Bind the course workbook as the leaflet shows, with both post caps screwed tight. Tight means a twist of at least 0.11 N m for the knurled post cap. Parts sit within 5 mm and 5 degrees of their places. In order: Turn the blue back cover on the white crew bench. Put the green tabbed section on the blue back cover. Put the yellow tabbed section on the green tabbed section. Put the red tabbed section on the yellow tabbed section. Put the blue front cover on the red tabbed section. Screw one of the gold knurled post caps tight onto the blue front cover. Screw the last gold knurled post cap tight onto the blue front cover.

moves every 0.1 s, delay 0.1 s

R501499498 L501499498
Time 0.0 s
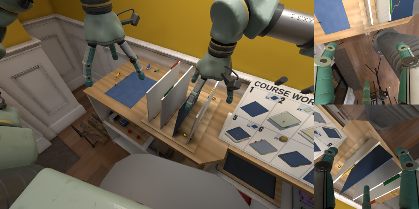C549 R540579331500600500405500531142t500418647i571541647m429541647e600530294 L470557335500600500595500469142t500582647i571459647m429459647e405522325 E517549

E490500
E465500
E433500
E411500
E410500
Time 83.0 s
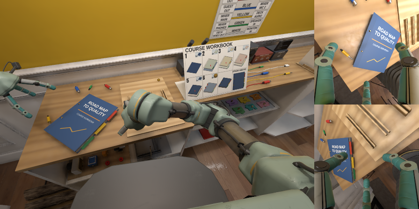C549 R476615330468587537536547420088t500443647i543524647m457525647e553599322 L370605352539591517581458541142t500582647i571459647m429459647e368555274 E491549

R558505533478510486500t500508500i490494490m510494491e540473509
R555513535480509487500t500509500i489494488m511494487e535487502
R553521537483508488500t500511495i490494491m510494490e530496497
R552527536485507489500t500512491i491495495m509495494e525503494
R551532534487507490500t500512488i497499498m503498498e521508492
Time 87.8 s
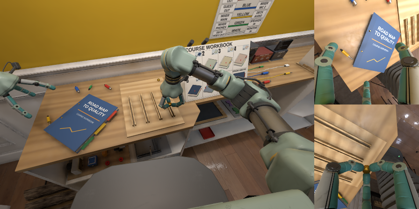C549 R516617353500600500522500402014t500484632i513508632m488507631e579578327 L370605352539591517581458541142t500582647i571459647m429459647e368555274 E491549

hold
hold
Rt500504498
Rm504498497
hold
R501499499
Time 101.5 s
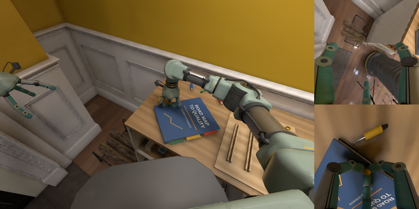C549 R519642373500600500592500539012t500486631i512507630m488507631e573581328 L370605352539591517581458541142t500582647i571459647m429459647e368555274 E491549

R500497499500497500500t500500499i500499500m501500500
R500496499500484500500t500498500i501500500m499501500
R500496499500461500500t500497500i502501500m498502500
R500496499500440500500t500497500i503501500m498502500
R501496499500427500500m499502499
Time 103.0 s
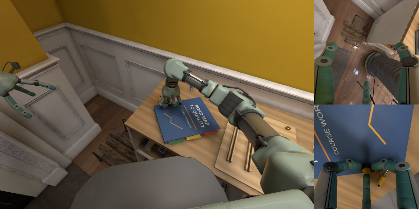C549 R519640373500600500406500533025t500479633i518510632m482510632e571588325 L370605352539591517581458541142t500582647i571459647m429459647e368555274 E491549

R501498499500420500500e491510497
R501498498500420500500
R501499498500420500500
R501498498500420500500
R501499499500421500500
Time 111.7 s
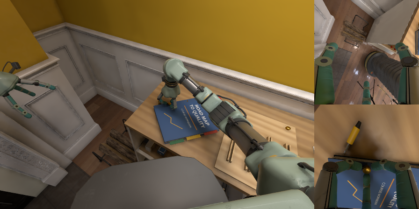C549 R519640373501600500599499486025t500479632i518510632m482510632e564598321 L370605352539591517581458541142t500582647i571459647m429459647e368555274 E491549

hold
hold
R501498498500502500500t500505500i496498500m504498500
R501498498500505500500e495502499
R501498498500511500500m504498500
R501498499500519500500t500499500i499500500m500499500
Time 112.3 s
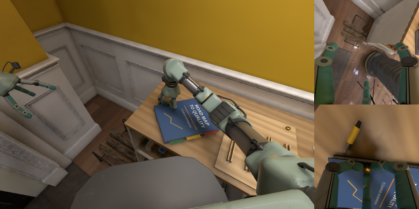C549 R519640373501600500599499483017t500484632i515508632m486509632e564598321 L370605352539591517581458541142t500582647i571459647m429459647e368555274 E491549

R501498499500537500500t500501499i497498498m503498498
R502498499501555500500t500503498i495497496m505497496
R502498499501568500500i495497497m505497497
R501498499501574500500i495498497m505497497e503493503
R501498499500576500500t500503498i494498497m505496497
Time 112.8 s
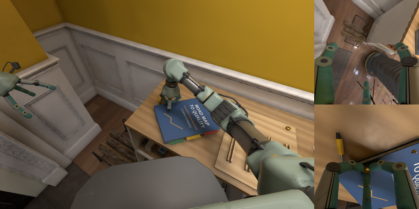C549 R519640373501600500571499430014t500484631i513507631m487508631e565597322 L370605352539591517581458541142t500582647i571459647m429459647e368555273 E491549

R501498499500577501500t500504498m506496496
R501498499500578500500t500505497i492497496m507495495
R501498499501578500500t500506497i491496495m508495494e502493503
R501498499500578500500
R501498499500578500500t500505497i492497495
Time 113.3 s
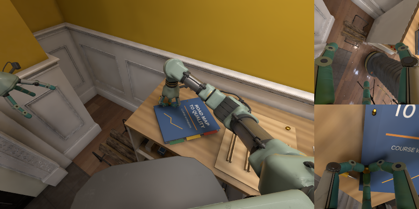C549 R519640373500600500463500407013t500485631i513506631m488508631e568593323 L370605352539591517581458541142t500582647i571459647m429459647e368555273 E491549

R501498499500578500500
R501498498500578500500m508494494e501493503
R501498498501577500500
R501498499501577500500
R501498499500577500500
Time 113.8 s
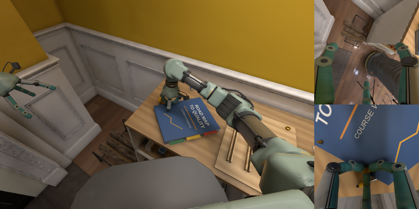C549 R519640373500600500403500477013t500485631i513507631m488507631e569591324 L370605352539591517581458541142t500582647i571459647m429459647e368555273 E491549

R501498499500578501500
R501498499500578501500
R501498499500578500500e500493503
R501498499500578500500
R501498499500578500500
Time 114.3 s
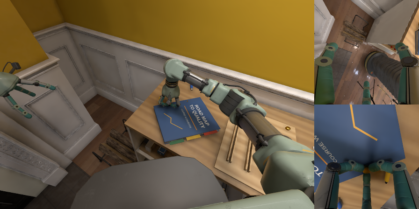C549 R519640373500600500433500574013t500485631i513507631m488507631e571587326 L370605352539591517581458541142t500582647i571459647m429459647e368555273 E491549

R501498498501578500500
R501498498501577500500
R501498498500577500500
R501498498500577500500e499492503
R501498498500578500500
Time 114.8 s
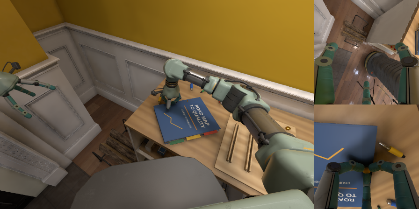C549 R518640373501600500543500590013t500486631i513507631m488507631e573582327 L370605352539591517581458541142t500582647i571459647m429459647e368555273 E491549

R501498498501574500500
R501498498501554500500
R501498498501531500500
Ri491497494m507494495
R501498498500504501500
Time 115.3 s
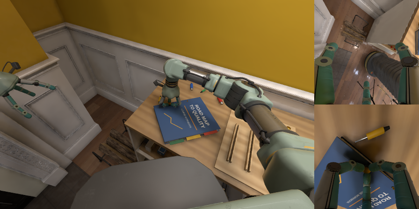C549 R519640373501600500591499542013t500486631i513507631m488507631e573579328 L370605352539591517581458541142t500582647i571459647m429459647e368555273 E491549

hold
hold
R501499498500497500500t500502498i495498497m504497497
R501499498500492500500t500501500i500499500m501500500
R501499498500471500500t500498500i501501500m499501500
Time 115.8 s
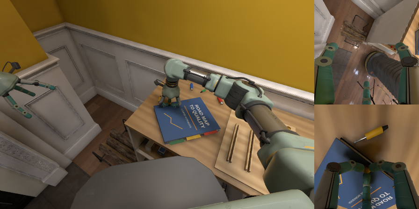C549 R519640373500600500591500542013t500485631i513507631m488507631e574579328 L370605352539591517581458541142t500582647i571459647m429459647e368555273 E491549

R501499499500449500500t500497500i502501500m498501500
R501499499500432500500t500496500i503502500m497502500e493512497
R501499499500424500500t500497500
R501499499500422500500i502501500m498501500
R502499499500421500500t500499500m498501500
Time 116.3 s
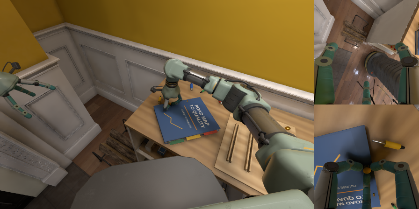C549 R519640373500600500537500593021t500481631i517509632m484509632e573582327 L370605352539591517581458541142t500582647i571459647m429459647e368555273 E491549

R501498499500421500500t500499501i501501500
R501498499500420500500e492512497
R501498499500420500500t500499501i501501501m499500501
R501499499500420500500m499500501
R501499499500421500500
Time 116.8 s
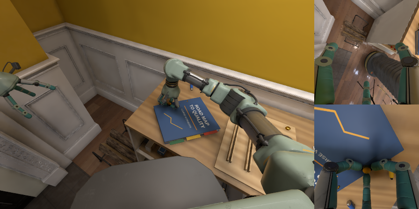C549 R519640373500600500427500568025t500480632i518510633m482510632e571587326 L370605352539591517581458541142t500582647i571459647m429459647e368555274 E491549

R501498499500421500500
R501498499500421500500e491510497
R501499499500420500500
R501499499500420500500
R501499499500420500500
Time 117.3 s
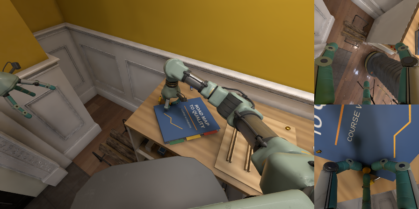C549 R519640373500600500403500476025t500480632i518510633m482510633e570590325 L370605352539591517581458541142t500582647i571459647m429459647e368555274 E491549

R502499499500420500500e491510497
R501499499500421500500
R501499499500421500500
R501499499500421500500
R501498499500420500500e490509497
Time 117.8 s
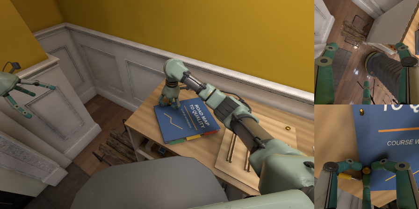C549 R519640373500600499477500403025t500480632i518510633m482510633e568593323 L370605352539591517581458541142t500582647i571459647m429459647e368555274 E491549

R501499499500420500500
R501499499500420500500
R501499499500421500500
R501498499500421500500
R500498499500425501500e489508496
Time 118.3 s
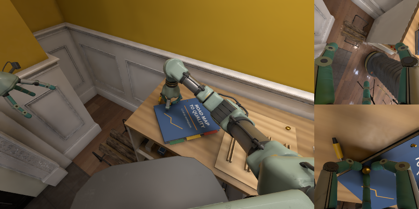C549 R519640373501600500582499443025t500480632i518510633m482510633e565597322 L370605352539591517581458541142t500582647i571459647m429459647e368555274 E491549

R501498498500445500500
R501499498500468500500
hold
hold
hold
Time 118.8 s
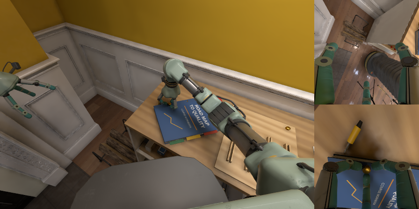C549 R519640373501600500599499489025t500480632i518510633m482510633e563599321 L370605352539591517581458541142t500582647i571459647m429459647e368555274 E491549

R501498499
R501498499500501500500t500505500i496497500m505498500
R501498498500503501500
R501498498500507501500i495497500m505498500
R501499498500513500500t500499500i498499499m501499499
R501499498500527500500t500502498i495498497m504497497
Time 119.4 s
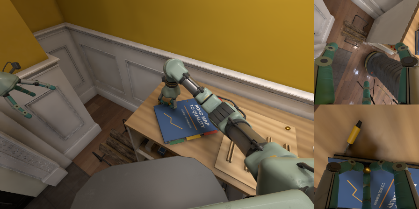C549 R519640373500600500599500485016t500484632i514508633m486508633e564599321 L370605352539591517581458541142t500582647i571459647m429459647e368555274 E491549

R501498498500546500500t500505496i492496494m507495494
R501498498500563500500t500507497i491495494m509495494
R500497499501573500500t500506497m508495495e502494503
R501497499501576500500t500506497i490495494m508494495
R501497499501577500500m508494494
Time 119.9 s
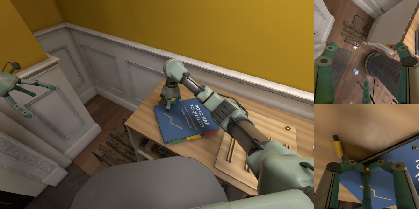C549 R519641373501600500565499424013t500485631i513507632m489508631e565597322 L370605352539591517581458541142t500582647i571459647m429459647e368555273 E491549

R501497499500578500500t500506496
R501498499500578500500
R501498499500578500500e501493503
R501498499500578500500
R501497499501578500500
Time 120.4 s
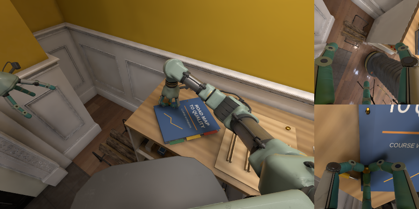C549 R519640373500600500465500406013t500485632i513507632m488507631e568593323 L370605352539591517581458541142t500582647i571459647m429459647e368555273 E491549

R501497499501578500500
R501497499501578500500
R501498499500578501500i491496494m507495495e501493503
R501498498500578501500
R501498498500578501500
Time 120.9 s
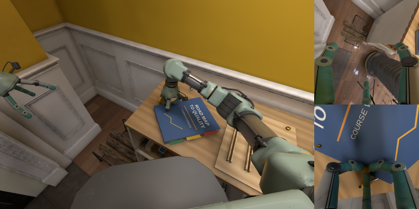C549 R519640373500600500401500487013t500485632i513507632m488507632e570590324 L370605352539591517581458541142t500582647i571459647m429459647e368555273 E491549

R501498498500577500500
R501497499500577500500
R501497498500578500500
R501497498500578500500e500492503
R501497498500578500500
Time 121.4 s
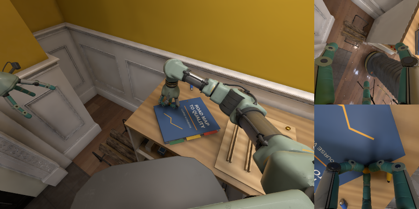C549 R518640373500600500441500581013t500485631i512507632m488508632e571586326 L370605352539591517581458541142t500582647i571459647m429459647e368555273 E491549

R501498498501578500500
R501497498501578500500
R501497498501578500500
R501497498500578500500e499492503
R501498498500578500500
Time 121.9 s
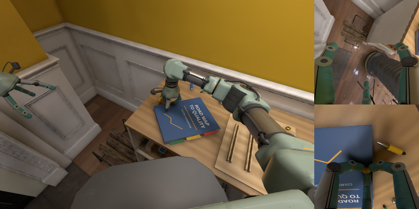C549 R518641373501600500543500590013t500485631i512507632m488508632e573582327 L370605352539591517581458541142t500582647i571459647m429459647e368555273 E491549

R501498498500565500500t500505497i492496494m508494494
R501498498501542500500
hold
hold
hold
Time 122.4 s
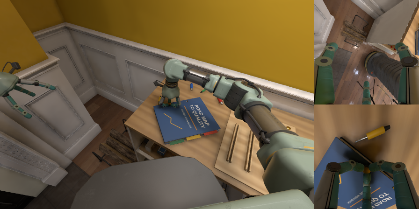C549 R519641373501600500590499543013t500485631i513507632m488508632e573580328 L370605352539591517581458541142t500582647i571459647m429459647e368555273 E491549

hold
R501497499500498501500t500504498i493496496m506496496
R501497499500493501500t500501500i498499499m502498499
R501497499500472500500t500499500i501500500m499500500
R501498499500450500500t500498500i502501500m498501500
R501498499500432500500t500497499i503501499m497502499
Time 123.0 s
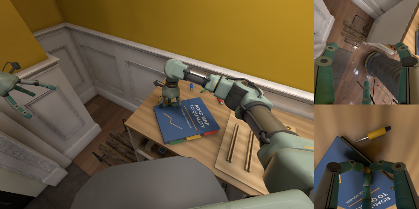C549 R519640373500600500586500550015t500484632i514508633m487508632e574580328 L370605352539591517581458541142t500582647i571459647m429459647e368555273 E491549

R501499499500425500500t500496499i503502499m497502499
R501499499500422500500t500497500e492513497
R501500499500421500500m498501501
R501499499500421500500t500499501i501501501m498501501
R501499499500420500500i501501501
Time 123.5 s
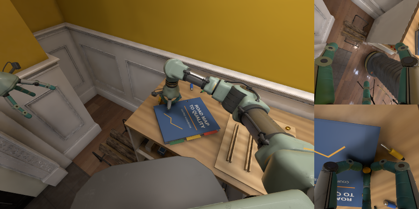C549 R518640373500600500505500600023t500480632i517510632m484510632e572584327 L370605352539591517581458541142t500582647i571459647m429459647e368555273 E491549

R501498499500420500500
R501499499500420500500e491511498
R501499499500421500500
R501499499500421500500
R501499499500421500500
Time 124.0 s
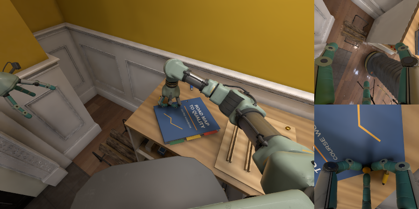C549 R519640373500600500409500540025t500479632i518510633m482510632e571588325 L370605352539591517581458541142t500582647i571459647m429459647e368555274 E491549

R501499499500421500500e491511496
R501499499500421500500
R501499498500420500500
R502499498500420500500
R501498499500420500500
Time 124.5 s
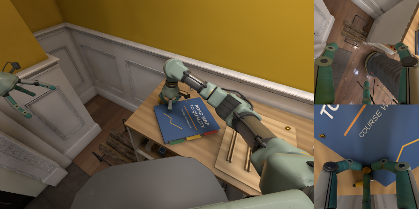C549 R519640373500600500416500446025t500479632i518510633m482510632e569592324 L370605352539591517581458541142t500582647i571459647m429459647e368555274 E491549

R501498499500421500500e490509497
R501498499500421500500
R501499498500421500500
R501498499500420500500
R501499499500420501500e490509496
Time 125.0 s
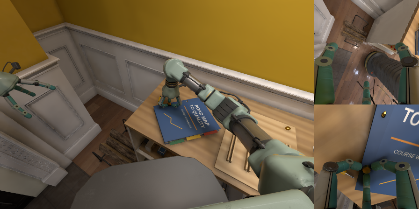C549 R519640373500600499509499400025t500479632i518510633m482510632e567595323 L370605352539591517581458541142t500582647i571459647m429459647e368555274 E491549

R501499499500420501500
R501499498500421501500
R501498498500425500500
R501498498500445500500
R501498499
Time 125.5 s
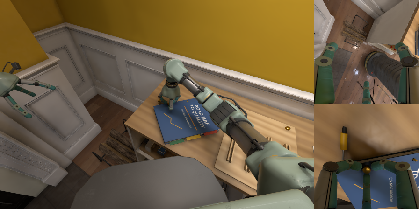C549 R519641373500600499593500462025t500479632i518510633m482510632e564598321 L370605352539591517581458541142t500582647i571459647m429459647e368555274 E491549

R501498499500487500500
Re494503499
hold
hold
hold
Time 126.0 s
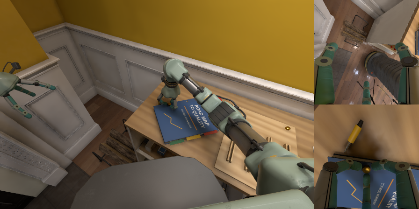C549 R519640373501600499599499489025t500479632i518510633m482510632e563599321 L370605352539591517581458541142t500582647i571459647m429459647e368555274 E491549

hold
R501500499500502500500t500505500i496497500m504497500
R501500499500505500500
R501501499500511500500t500505500i496497500m504497500
R501500498501519500500t500500499i499499499m501499499
R501499498501537500500t500503498i494497496m505497496
